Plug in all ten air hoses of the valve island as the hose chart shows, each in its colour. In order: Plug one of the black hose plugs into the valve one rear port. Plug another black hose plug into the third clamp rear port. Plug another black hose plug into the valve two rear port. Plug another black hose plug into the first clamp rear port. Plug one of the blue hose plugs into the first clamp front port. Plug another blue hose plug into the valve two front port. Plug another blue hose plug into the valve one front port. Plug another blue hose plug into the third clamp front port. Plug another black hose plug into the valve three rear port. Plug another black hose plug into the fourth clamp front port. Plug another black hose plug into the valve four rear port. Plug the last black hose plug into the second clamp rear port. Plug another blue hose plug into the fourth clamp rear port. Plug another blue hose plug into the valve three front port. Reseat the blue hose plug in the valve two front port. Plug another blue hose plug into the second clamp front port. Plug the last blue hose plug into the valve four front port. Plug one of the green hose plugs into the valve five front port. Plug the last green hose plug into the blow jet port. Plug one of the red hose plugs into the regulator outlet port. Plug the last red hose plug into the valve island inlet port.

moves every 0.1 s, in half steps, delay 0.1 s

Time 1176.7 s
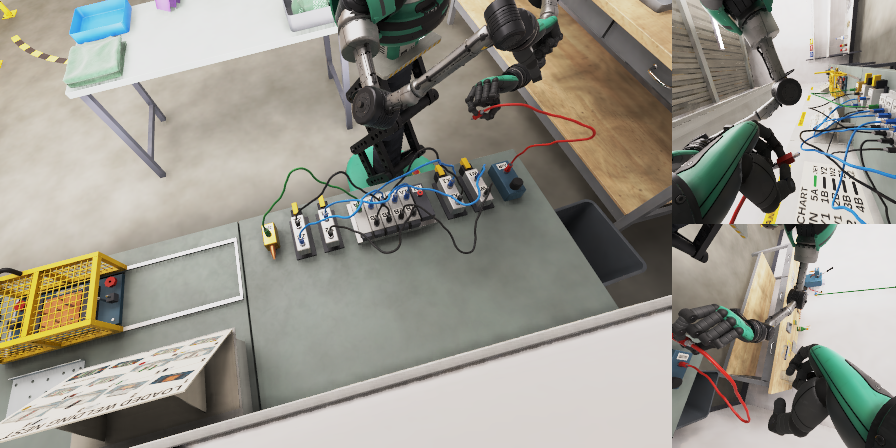C562 R597626412565573480529499596022t517521607i517572608m506544574r490540566l479539559e507648414 L576666417467533412585551487001t518465605i519443607m507456563r490457556l478459551e646649531

hold
hold
hold
hold
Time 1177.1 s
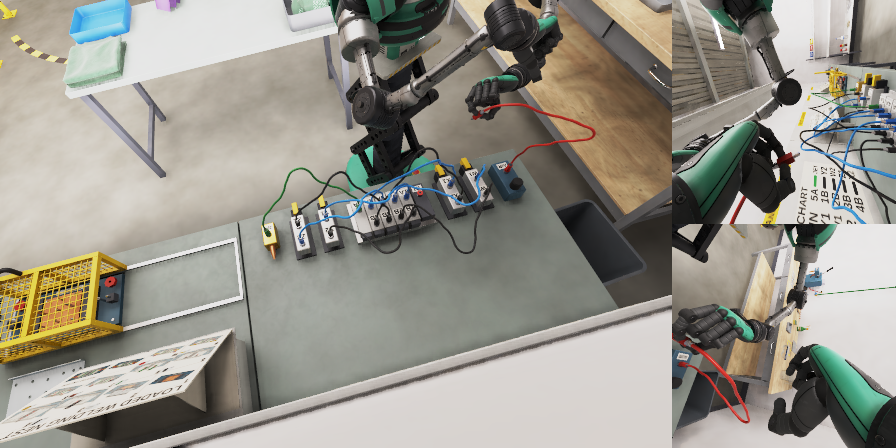C562 R597626412565573480529499596022t517521607i517572608m506544574r490540566l479539559e507648414 L576666417467533412585551487001t518465605i519443607m507456563r490457556l478459551e646649531

hold
hold
hold
hold
hold
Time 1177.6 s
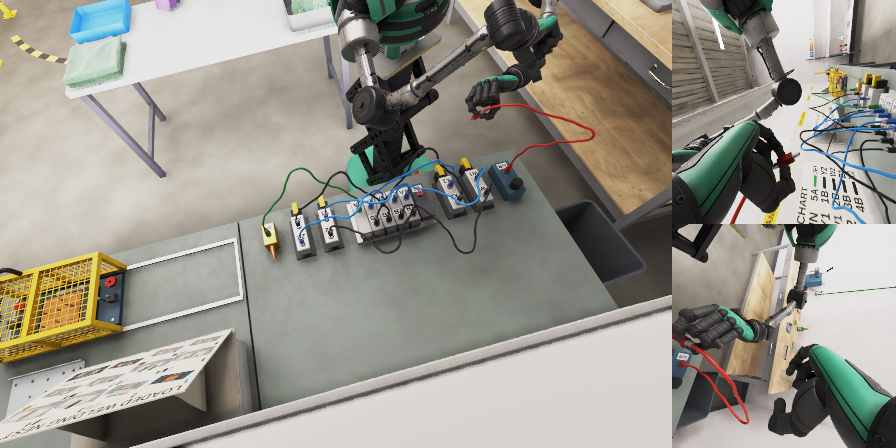C562 R597626412565573480529499596022t517521607i517572608m506544574r490540566l479539559e507648414 L576666417467533412585551487001t518465605i518443607m507456563r490457556l478459551e646649531

hold
hold
hold
hold
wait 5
